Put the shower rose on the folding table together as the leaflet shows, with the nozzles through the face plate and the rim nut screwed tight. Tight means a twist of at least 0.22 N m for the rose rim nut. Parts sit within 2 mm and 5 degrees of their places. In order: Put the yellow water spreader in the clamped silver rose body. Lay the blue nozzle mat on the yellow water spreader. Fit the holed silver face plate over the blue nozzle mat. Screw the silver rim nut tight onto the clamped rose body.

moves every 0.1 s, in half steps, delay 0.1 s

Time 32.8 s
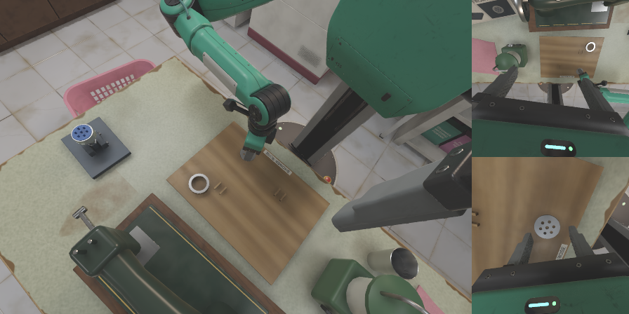C566 R529649322500600500531500595063e478602399 L531535242500600500438500579110e618512233

hold
hold
R500508500
R498516498500502500500
R496522496
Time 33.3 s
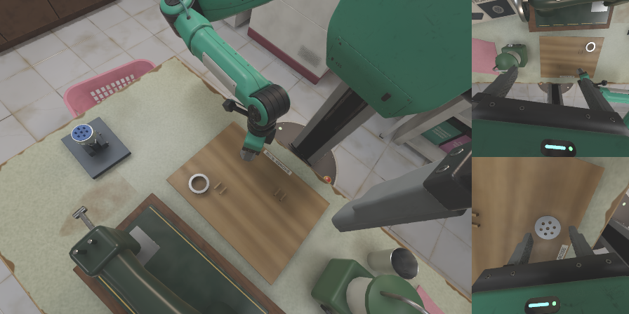C566 R529650321500600500531500595063e478602399 L531535242500600500438500579110e618512233

R496526496
R500520500
R500512502
hold
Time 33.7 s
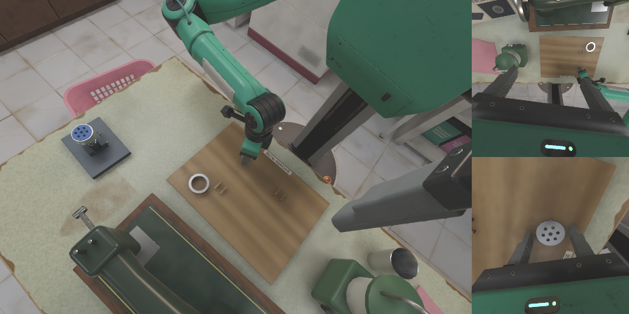C566 R528655320500600500532500595063e479604399 L531535242500600500438500579110e618512233

hold
R502498502500500500494
hold
R500500502500500500494
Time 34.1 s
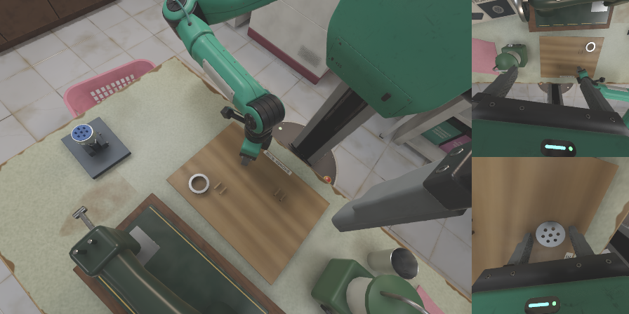C566 R528656320500600500532500595059e479605399 L531535242500600500438500579110e618512233

R500500504
R500498504500500500494
hold
R500498502498500500494
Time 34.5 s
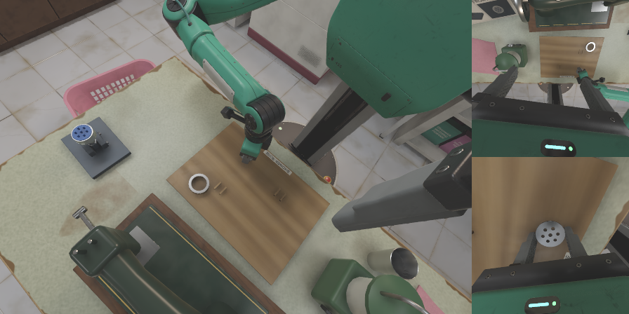C566 R528656320500600500532500595049e479605399 L531535242500600500438500579110e618512233

hold
R500500502500500500500
hold
hold
